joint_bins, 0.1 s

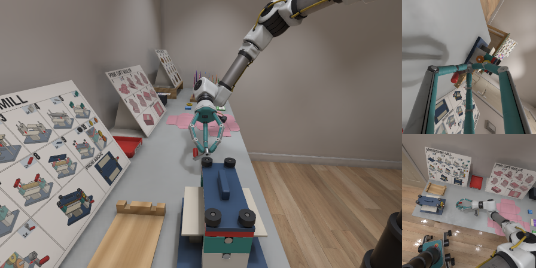R joints 32 79 -90 77 -2 59 40, 405 -383 80, 28 83 -48, 19 44 88, 15, tips 0 -12 198, 12 8 199, -13 8 199. Torso joints 464. Base. Camera 633 127 364, -34 -86 -38, -93 35 5

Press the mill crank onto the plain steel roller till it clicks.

126 124 126 125 136 134 145 0 128 128 128 128 128 128 128 128 128 128 128 128 128
